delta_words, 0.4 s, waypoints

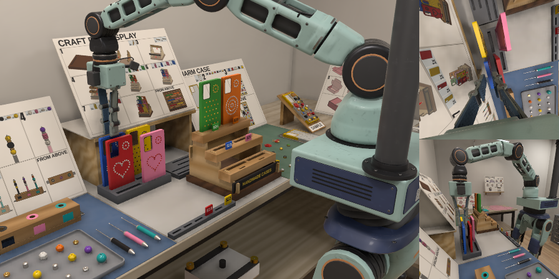R -277 382 1150, 0 100 0, 74 1 -67, 18. Base. Camera 575, 0 34 94, 100 0 0

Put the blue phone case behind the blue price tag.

R down 19 open 1 B500500500
